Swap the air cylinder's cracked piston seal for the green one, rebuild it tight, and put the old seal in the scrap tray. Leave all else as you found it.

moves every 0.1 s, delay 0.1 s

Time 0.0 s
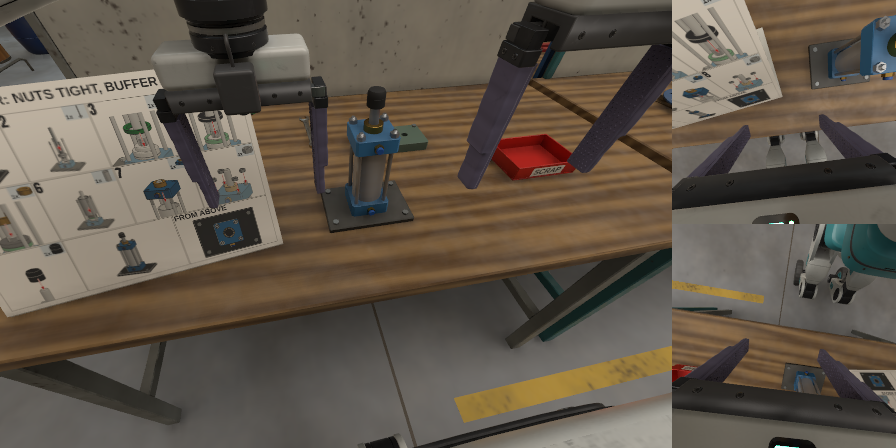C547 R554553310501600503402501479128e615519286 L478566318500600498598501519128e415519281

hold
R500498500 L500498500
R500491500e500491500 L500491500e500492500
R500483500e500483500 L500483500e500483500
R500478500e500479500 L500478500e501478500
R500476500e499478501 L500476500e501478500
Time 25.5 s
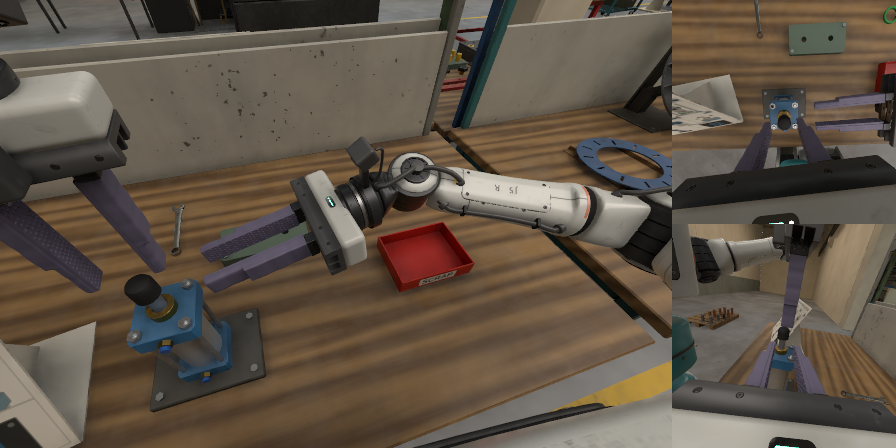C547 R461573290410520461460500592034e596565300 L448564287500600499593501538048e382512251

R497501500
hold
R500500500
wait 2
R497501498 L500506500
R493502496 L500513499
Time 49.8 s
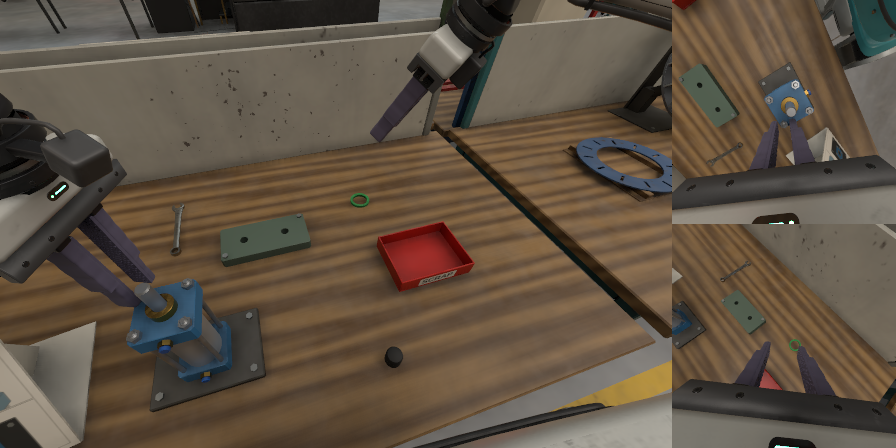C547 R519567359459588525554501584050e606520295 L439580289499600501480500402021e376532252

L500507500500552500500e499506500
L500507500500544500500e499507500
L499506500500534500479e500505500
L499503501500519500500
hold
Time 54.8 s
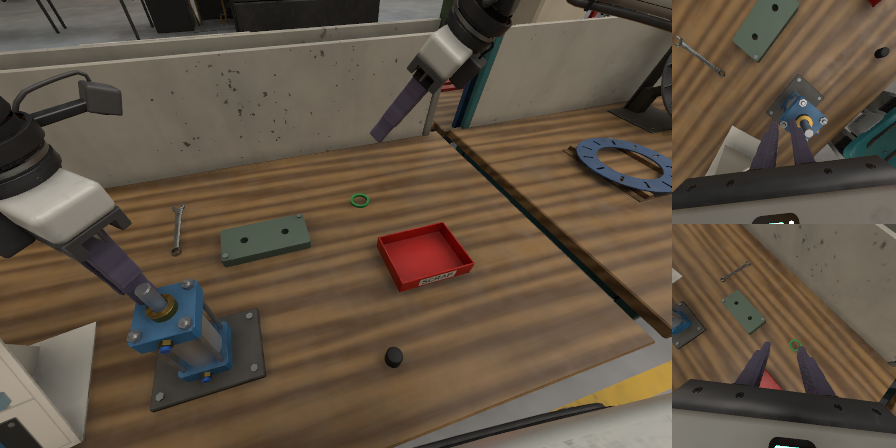C547 R519567359459588525554501584050e606520295 L440581289499600499586500449021e376530251

L500500500500553500500
L500499500500554500500
L500500500500554500500
L501501500500553500500
L500502500500553500500e500504501
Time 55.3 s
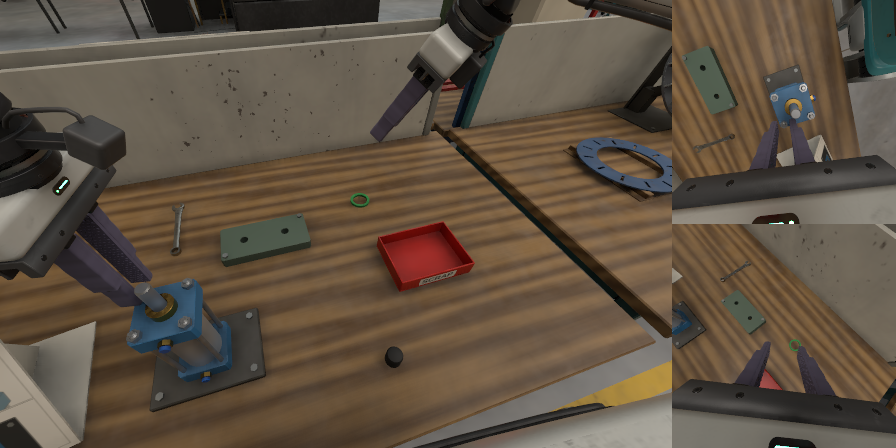C547 R519566359459588525554501584050e606520295 L439580289499600500500500400021e377532252

L500504500500554500500
L499507500500552500500
L499507500501544500500
L499505500501534500479
L500502500500519500500
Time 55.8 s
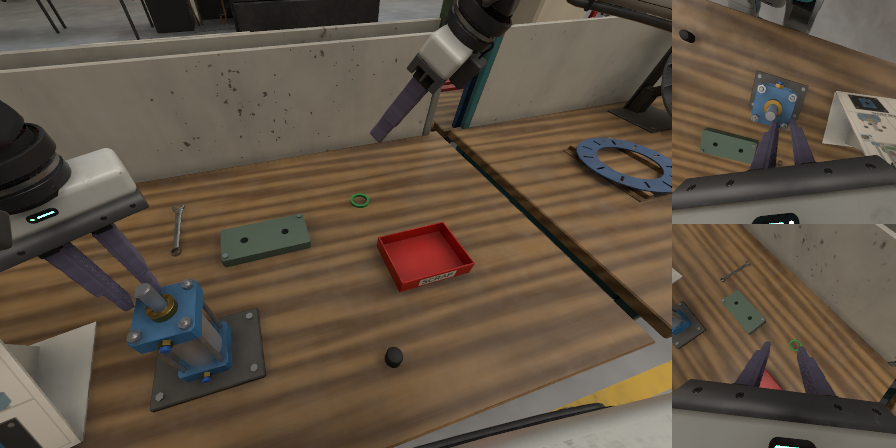C547 R519567359459588525554501584050e606520295 L438583289499600502417501444021e376537253

hold
hold
L500500500500500500500
hold
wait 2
L500500500500486500500e499495498
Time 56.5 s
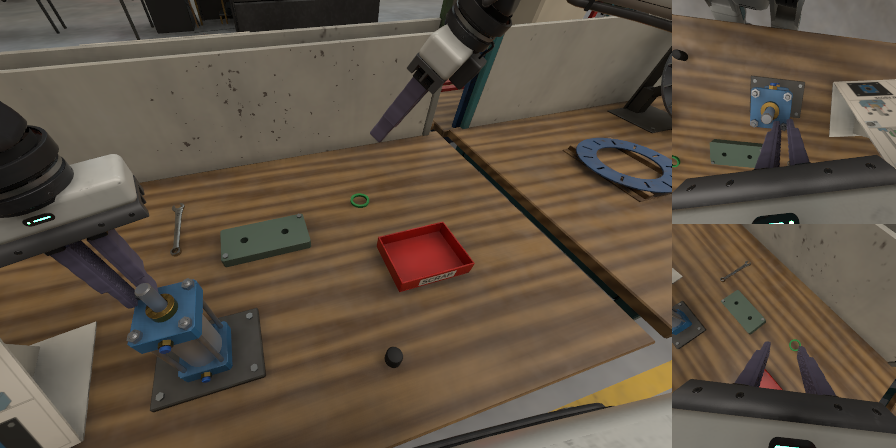C547 R519567359459588525554501584050e606520295 L438584289500600502414501449012e376537253

L499500500500471500500
L499500500500459500500
L499500500500451500500
L499500500500447500500
L499500500500446500500
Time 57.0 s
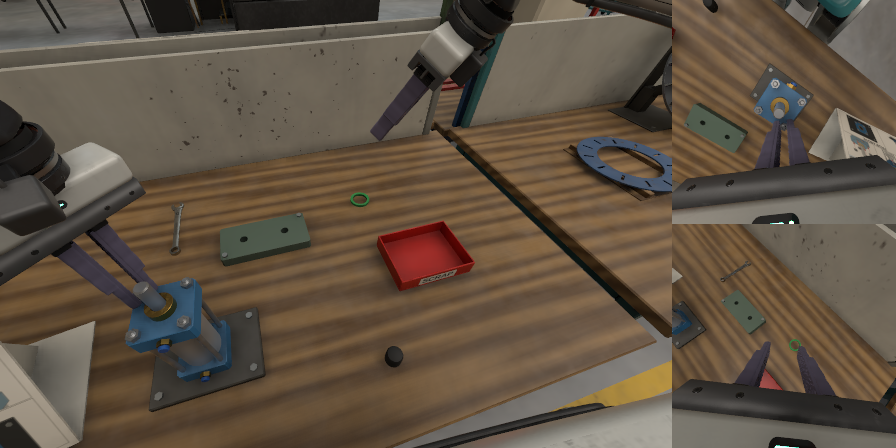C547 R519566359459588525554501584050e606519295 L438583289499600501457501410012e376534252

L499500501500447500500e500494499
L499500501500447500500
L499500501500446500500
L499500501500446500500e501493499
L499500501500447500500
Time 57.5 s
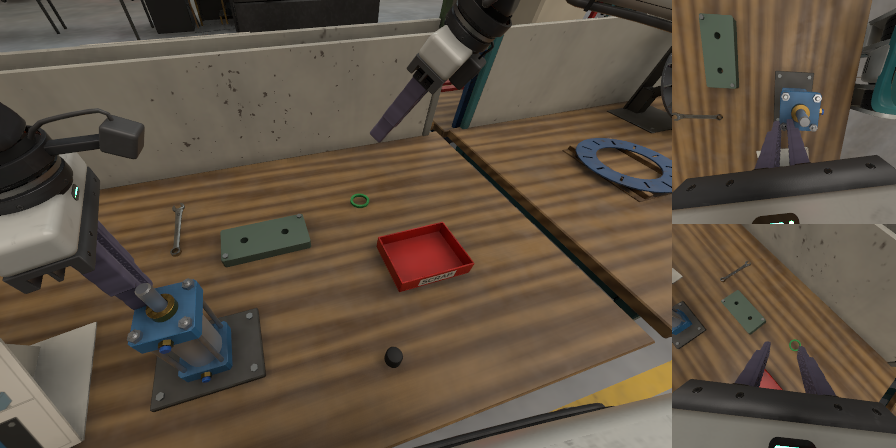C547 R519567359459588525554501584050e606520295 L439584289499600500555501417012e376533251

L499500501500447500500
L499500500500446500500
L499500500500446500500
L499500500500447500500e500493498
L499500500500447500500
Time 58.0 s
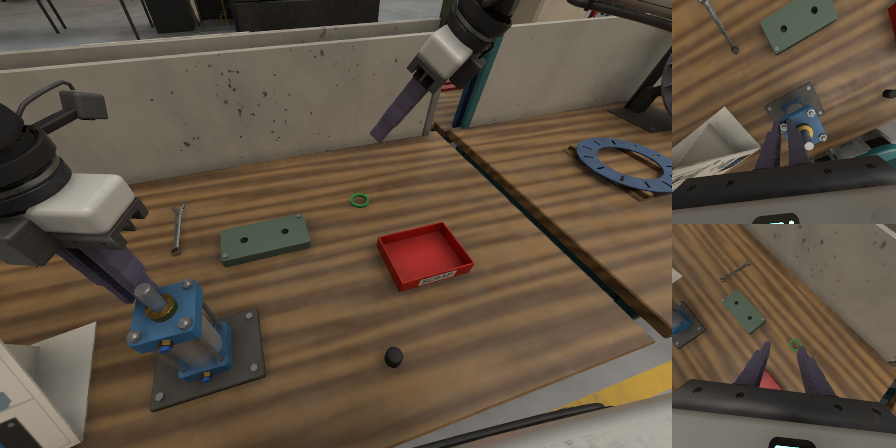C547 R519567359459588525554501584050e606520295 L440583290500600499600500504012e376531250

L499500500500446500500
L499500500500446500500
L499500500500447500500e501492498
L499500500500448500500
L499500500500456500500
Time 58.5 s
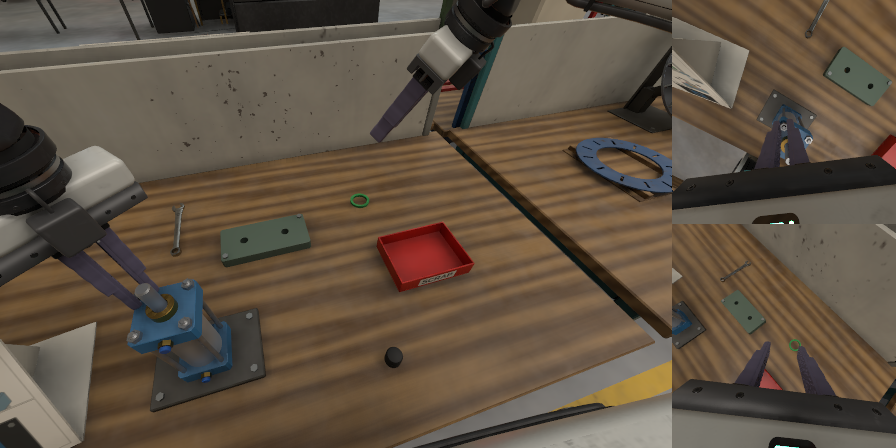C547 R519567359459588525554501584050e606520295 L439583291501600499548500588012e376527250

L499500500500466500515
L499500501500481500509
L499500501500494500500
L500500500
hold
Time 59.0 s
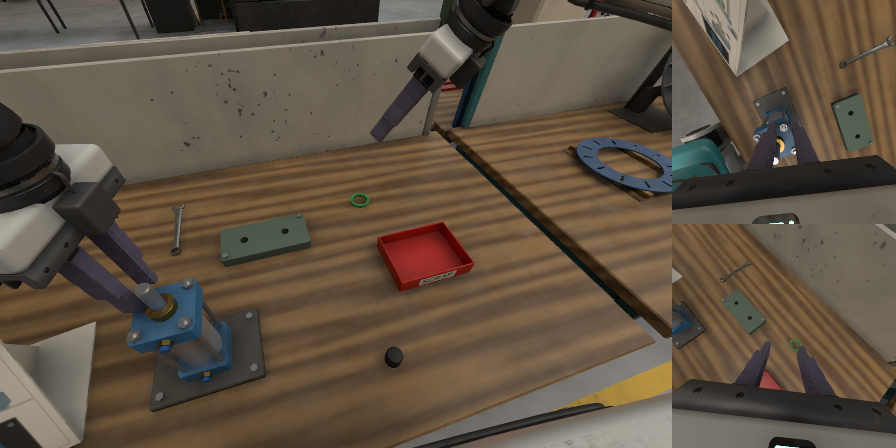C547 R519567359459588525554501584050e606520295 L438583291502600500498500600027e376526249

hold
L500500500500503500500
L500498500500514500500
L500496500500527500500
L500494500500540500500
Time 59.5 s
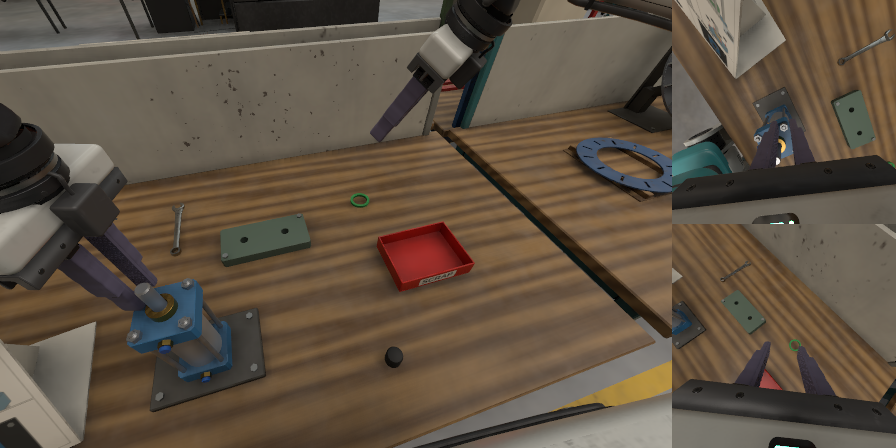C547 R519567359459588525554501584050e606520295 L438583291502600500507500600021e376526249

L501494500500549500500e501500502
L501496500500553500500e501501502
L500498500500554501500e501503503
L500500500500553501500
L500500500500553500500
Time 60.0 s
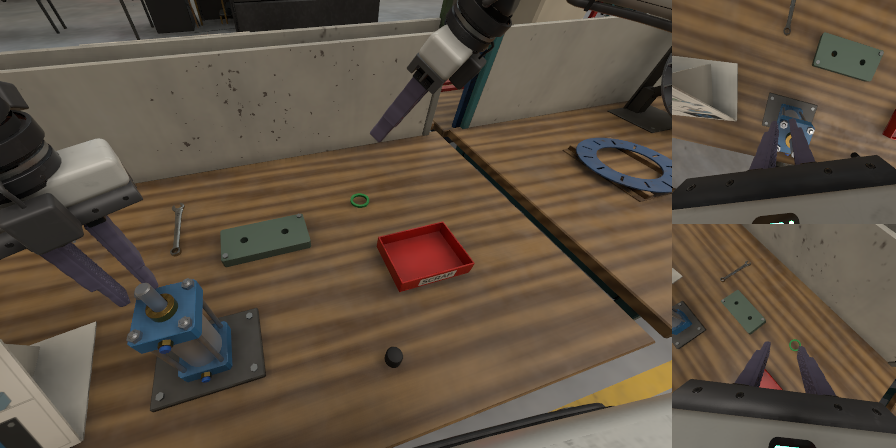C547 R519567359459588525554501584050e606520295 L439581291500600499583500555021e376527250

L499500500500554500500
L499500500500553500500
L500500500500553500500e502501502
L500500500500554501500
L500500500500554500500
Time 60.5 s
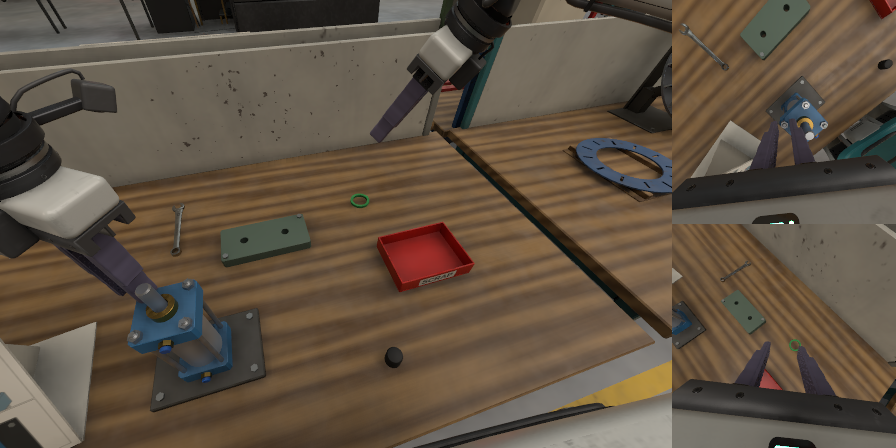C547 R519567359459588525554501584050e606520295 L440581290499600499591500458021e376530251

L500500500500553500500
L500500500500553500500
L500500500500553500500
L500500500500553500500e500499500
L500501500501554500500e499493497
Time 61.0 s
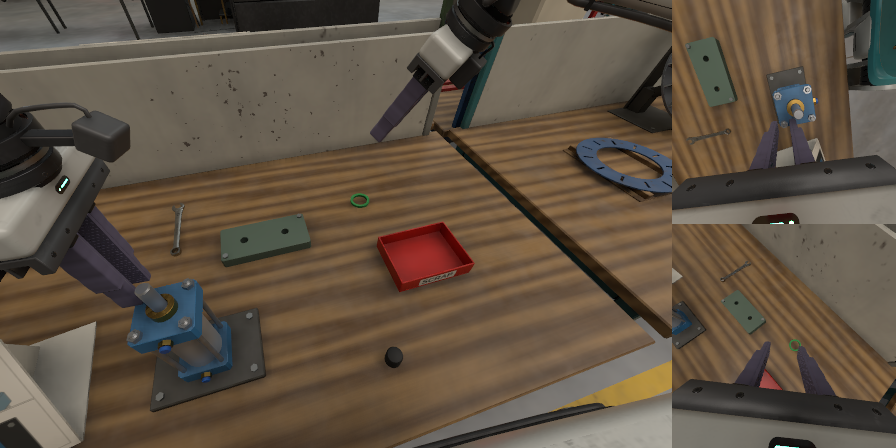C547 R519567359459588525554501584050e606520295 L439580289499600500511500401021e376534252

L500504500501554500500
L500507500500552500500e500503500
L500507500500544500500
L500504500500534500479
L500502500500519500500
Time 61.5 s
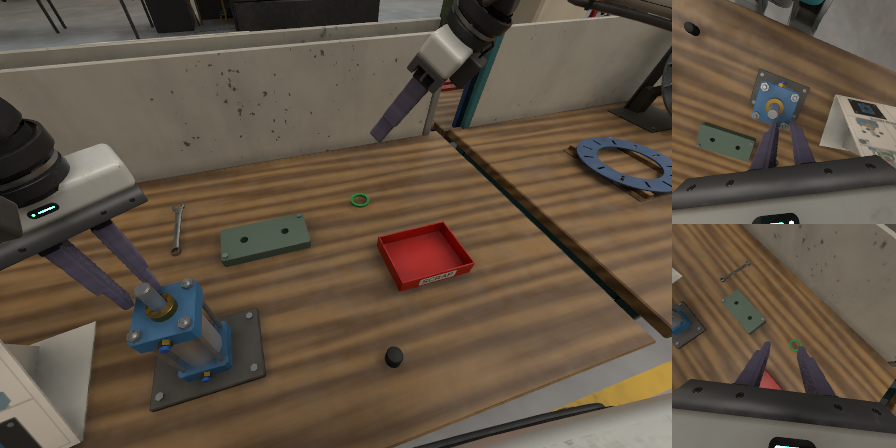C547 R519567359459588525554501584050e606520295 L438583289499600501424500435021e376533252

hold
hold
hold
hold
L500500500500498500500
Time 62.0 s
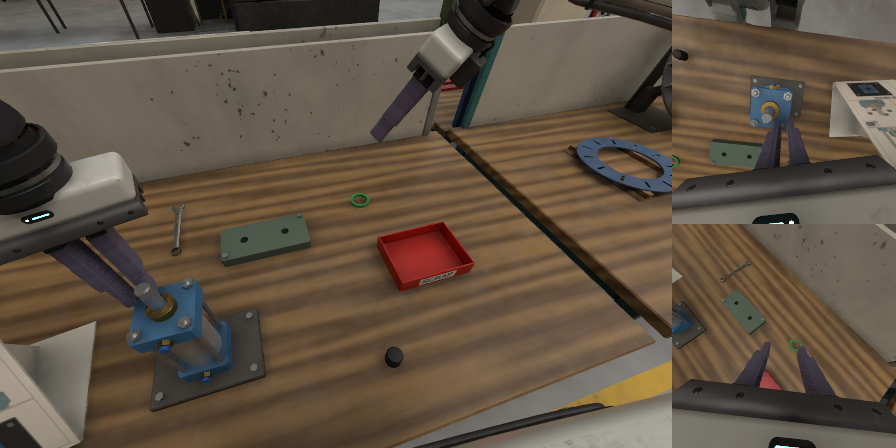C547 R519567359459588525554501584050e606520295 L438583289500600501414500448012e376534252

L500500500500487500500
L500500500500473500500
L500500500500459500500
L500500500500450500500
L500500500500448500500e500492498
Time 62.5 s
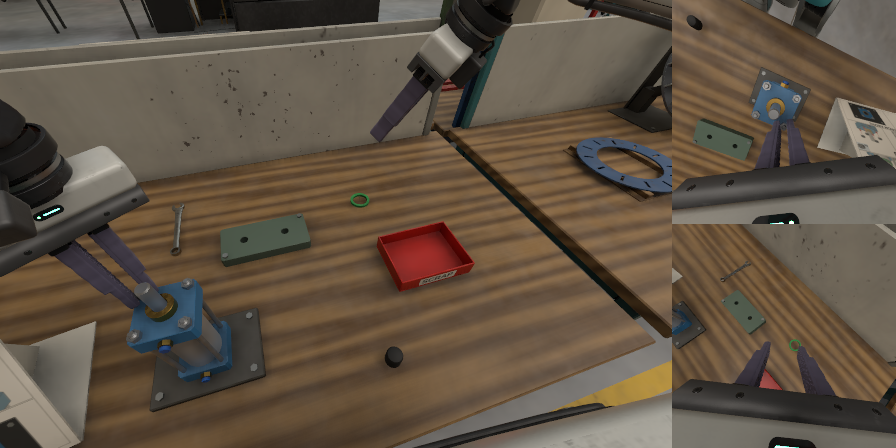C547 R519567359459588525554501584050e606520295 L438583289499600501440500420012e376534252

L500500500500447500500
L500500500500446500500
L500500501500447500500
L500500501500447501500
L500500501500446500500e500492498
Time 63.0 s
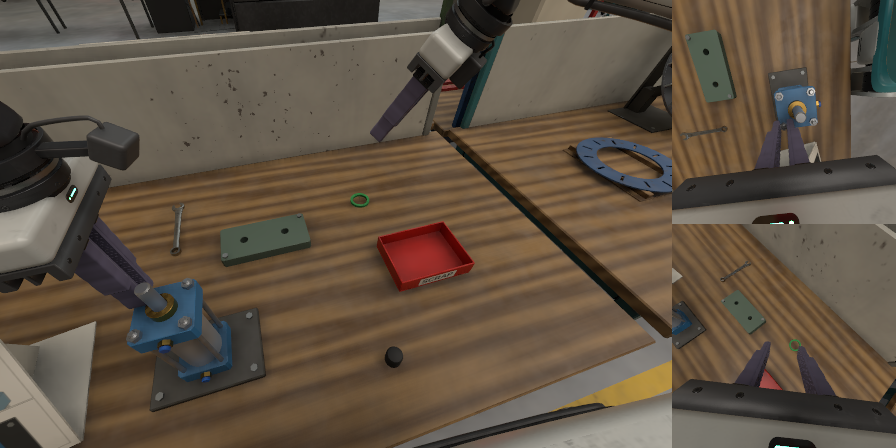C547 R519567359459588525554501584050e606520295 L439583289499600500537500407012e376531251

L500500501500446500500
L500500501500447500500
L500500501500447500500
L500500501500446500500
L500500501500446500500
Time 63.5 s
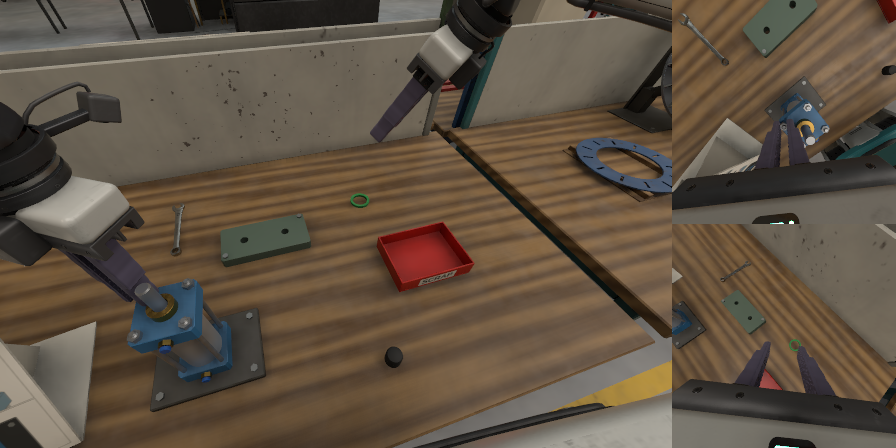C547 R519567359459588525554501584050e606520295 L440583290499600498599500483012e376529250

L500500501500447500500e501491498
L500500501500447501500
L500500501500446501500
L500500501500446500500
L500500501500448500500
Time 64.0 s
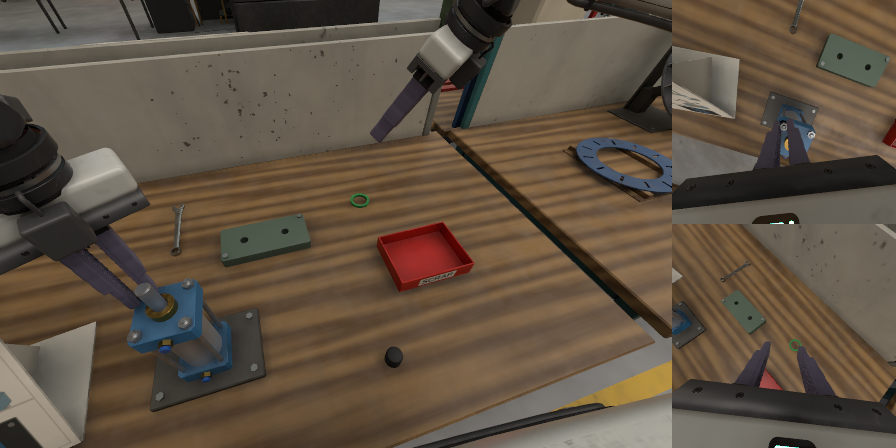C547 R519567359459588525554501584050e606520295 L439583291501600498565501576012e376526250

L499500501500456500500
L499500501500466500500e499495497
L499500501501481500500
hold
hold
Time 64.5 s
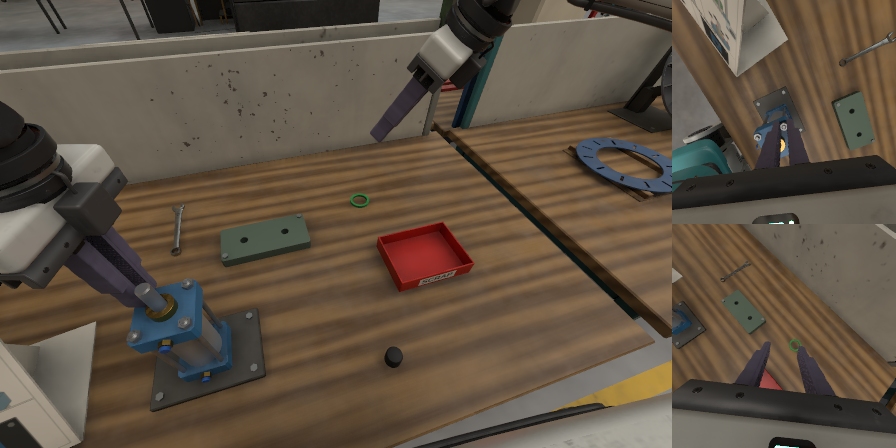C547 R519567359459588525554501584050e606520295 L438583291502600499499501600012e376524249

L499500501500500500515
L499500501500500500509
hold
hold
L500500500500503500500
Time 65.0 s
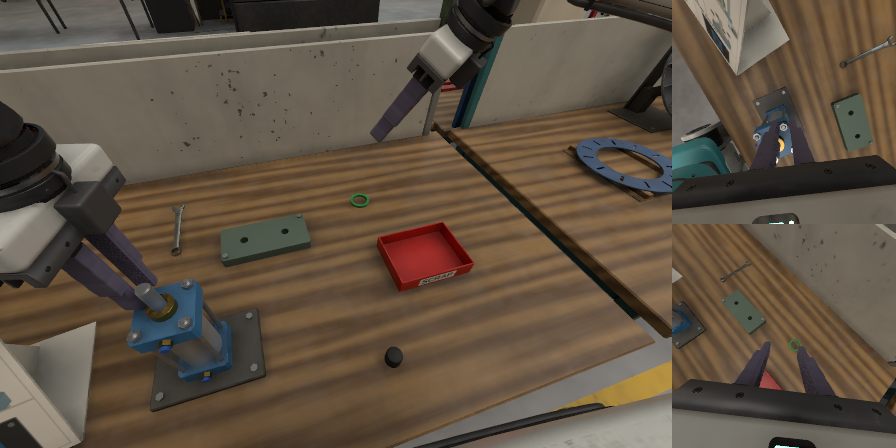C547 R519567359459588525554501584050e606520295 L438583291502600499498501600021e376524249

L500498499500514500500
L500497500500528500500
L500495500500541500500
L500494500500549501500
L500495500500552501500e501500502
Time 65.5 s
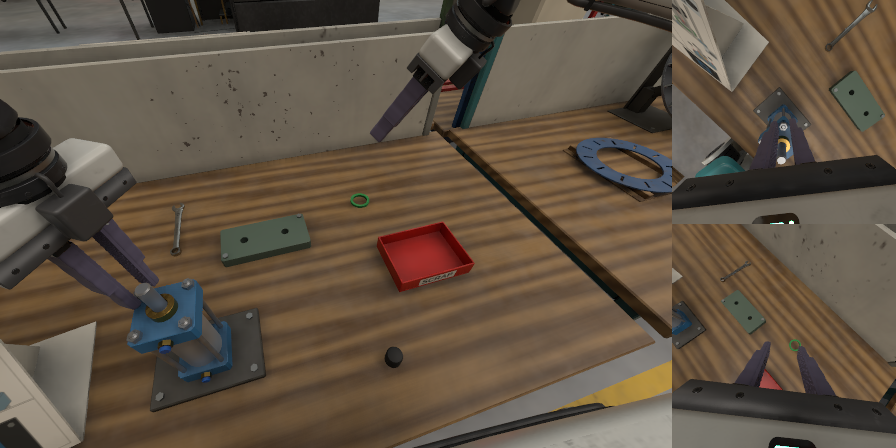C547 R519567359459588525554501584050e606520295 L439582291502600499537500593021e376525249

L500498500500553500500e501500501
L501499500500554500500
L500500500500554500500
L500501499500553500500
L499501500500553500500
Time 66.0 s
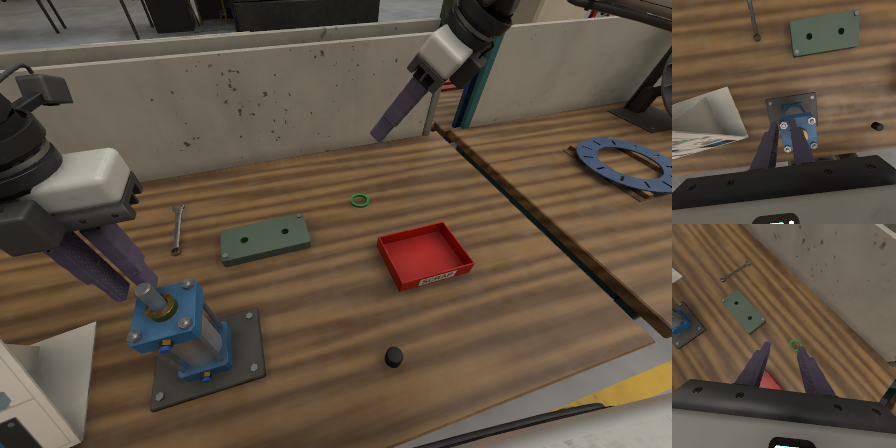C547 R519567359459588525554501584050e606520295 L440580291500600499598500518021e376527250

L500500500500554500500
L500500500500554500500e501503502
L500500500500553501500
L500500500500553500500
L500500500500553500500
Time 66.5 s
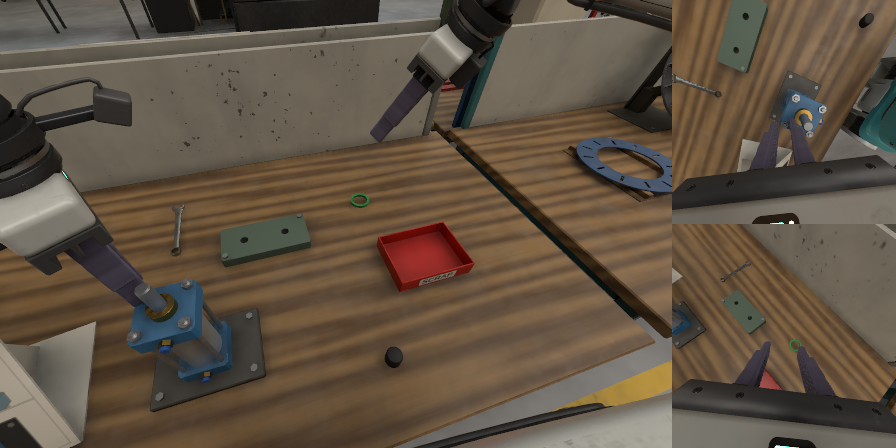C547 R519567359459588525554501584050e606520295 L439580289498600499566500425021e376530251

L500500500500553500500e500503501
L501500500500554500500
L500501500500554500500
L500504500500553500500
L499506500501552500500e499505499
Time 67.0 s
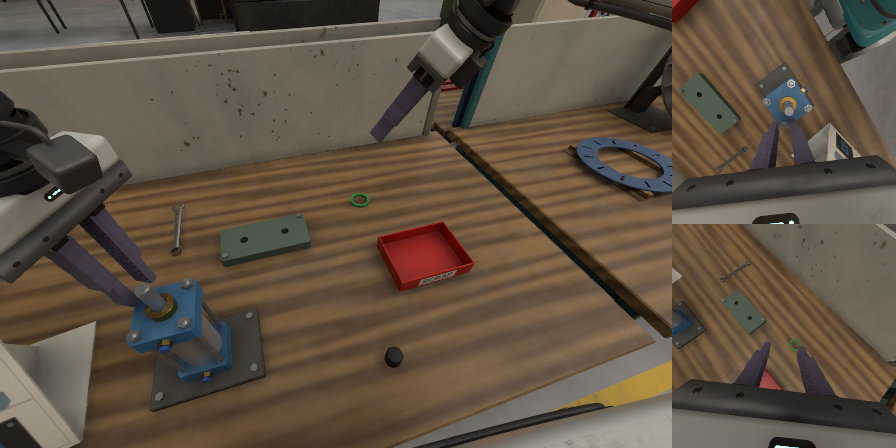C547 R519567359459588525554501584050e606520295 L439580289499600500470500405021e377533252

L499506499501544500500
L500504499500534500479
L500502500500519500500
L500500501500506500500
hold
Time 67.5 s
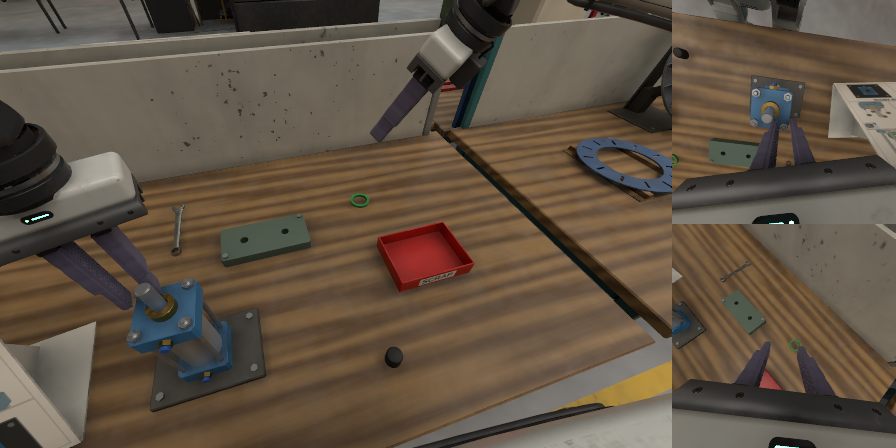C547 R519567359459588525554501584050e606520295 L438583289500600502414500448021e376536252

hold
hold
L499500500500497500500
L499500500500485500500
L499500500500471500500
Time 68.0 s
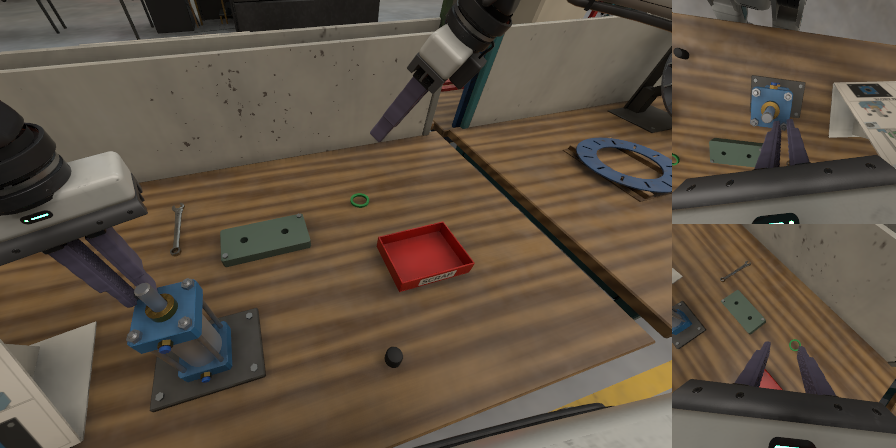C547 R519567359459588525554501584050e606520295 L438583289500600502417501445012e376536252

L500500500500457500500
L500500499500448500500e500492498
L500500500500444500500
L499500500500443500500
L499500500500443500500
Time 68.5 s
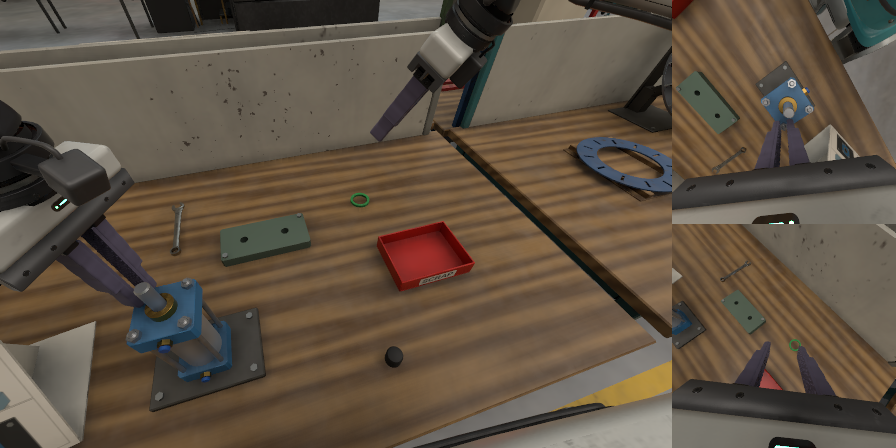C547 R519566359459588525554501584050e606520295 L439583289499600501492501400012e376533252

L499500500500443500500
L500500500500444500500e500494499
L500500500499444500500
L500500500500443500500
L500500500500443500500e500493498
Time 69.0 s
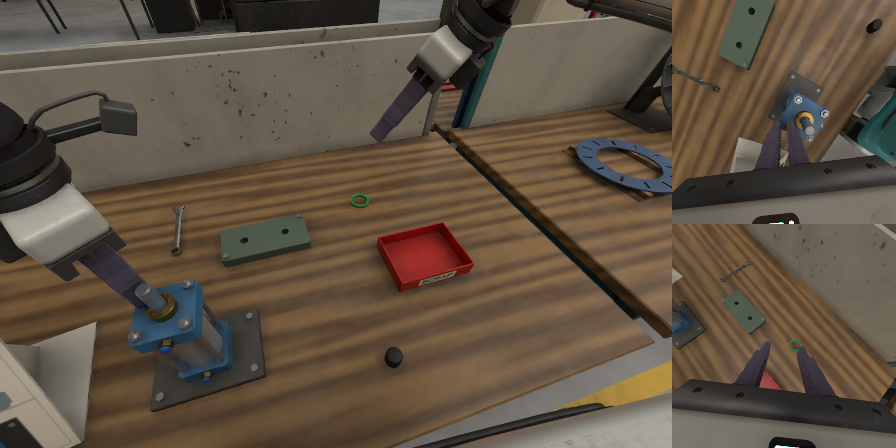C547 R519567359459588525554501584050e606520295 L440583290499600499585500447012e376531251

L500500500500443500500
L499500500500445500500
L499500500500453500500
L499500500500464500515
L499500500500480500509
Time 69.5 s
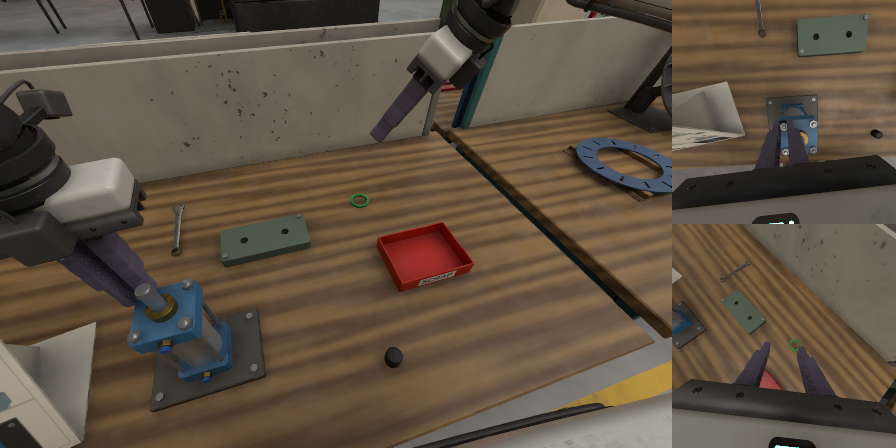C547 R519567359459588525554501584050e606520295 L439583290500600499591501541012e376529250

L499500500500493500500
hold
hold
hold
L501499500500501500500
L500495500500505500500
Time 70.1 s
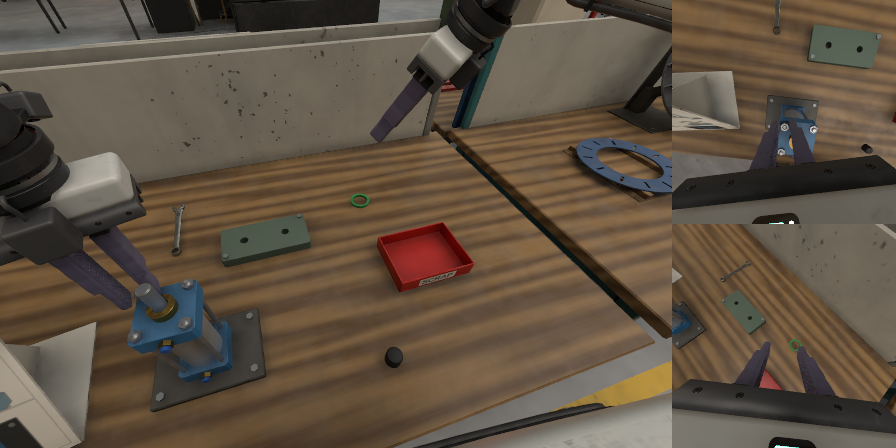C547 R519567359459588525554501584050e606520295 L439583291500600499586500552021e376528250

L500492500500512500500e502493500
L500494500500528500500
L501497500500543500500
L500500500500548500500
L500501500500549500500
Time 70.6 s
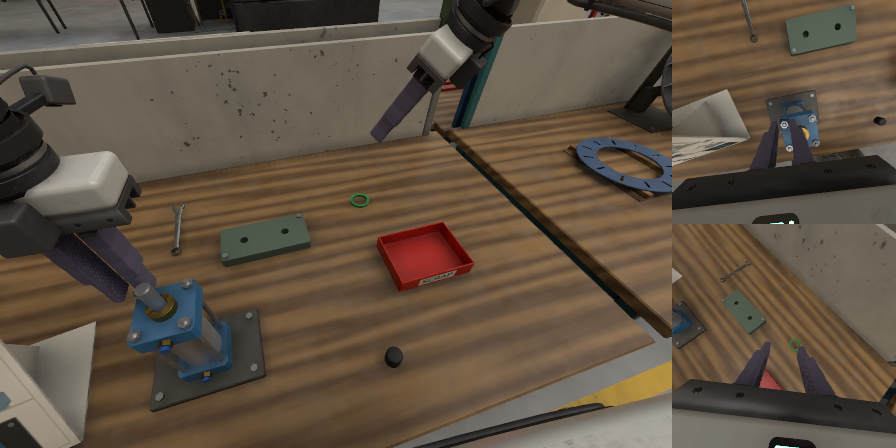C547 R519567359459588525554501584050e606520295 L439580290500600499599500513021e376528250

L500500500500550500500
L500500500500550500500e501503502
L500500501500550500500
L500500501500550501500
L500500500500550501500
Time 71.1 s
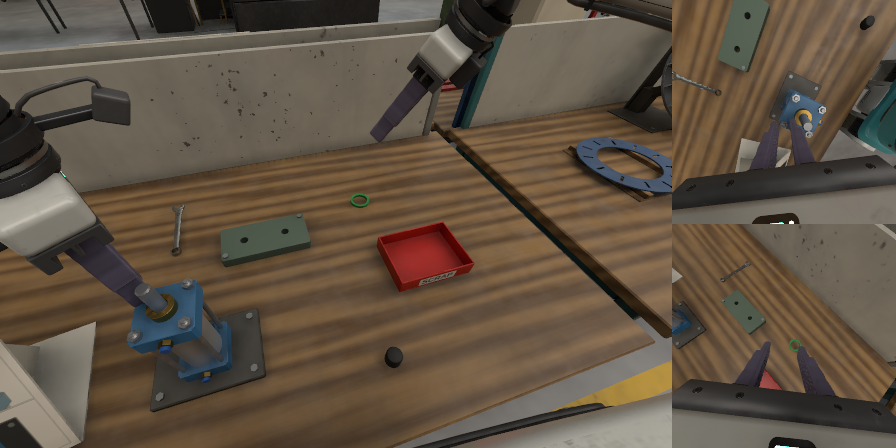C547 R519567359459588525554501584050e606520295 L440580289499600499568500427021e376531251

L500501500500547500500e500504501
L500505500500534500500
L500508500500518500479
L500506500500508500500
hold
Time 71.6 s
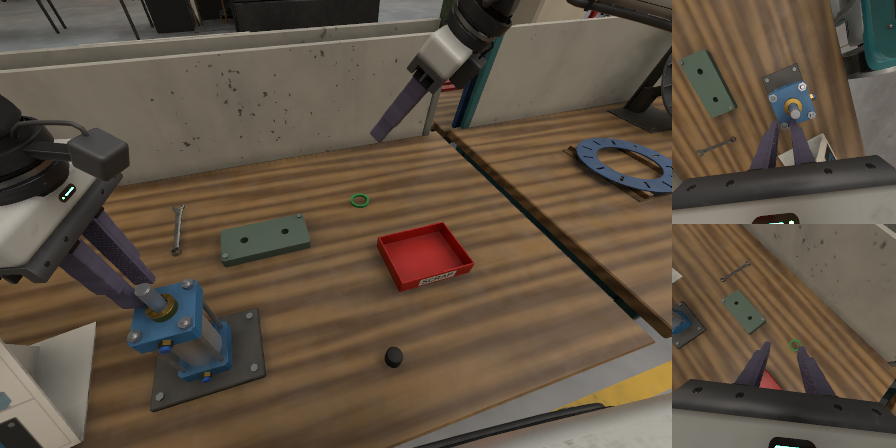C547 R519567359459588525554501584050e606520295 L439582289498600500504500400021e376533252

hold
L500500500
hold
L500500500501497500500
L500500500501486500500
